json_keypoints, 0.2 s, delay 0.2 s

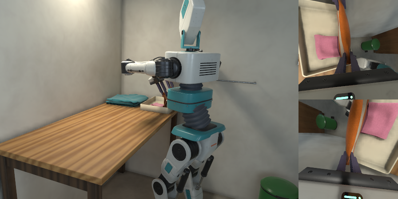R 470 -341 933, -33 -25 -91, 83 38 -41, 14. L 387 -158 932, -25 -40 -88, -83 -37 41, 16. Base. Camera -749 1109 1290, 70 -68 -23, -69 -72 4
{"right": {"points": [509.8, -311.7, 1042.0, 455.9, -347.7, 939.6, 483.9, -334.7, 925.9]}, "left": {"points": [417.1, -110.6, 1038.1, 372.1, -165.0, 939.5, 401.7, -151.7, 925.0]}, "base": [0.0, 0.0, 0.000]}

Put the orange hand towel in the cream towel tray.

{"right": {"points": [525.8, -304.2, 1025.3, 476.3, -338.0, 920.5, 498.7, -327.7, 910.0]}, "left": {"points": [433.2, -102.2, 1020.6, 392.4, -155.4, 920.1, 416.2, -144.4, 908.7]}}
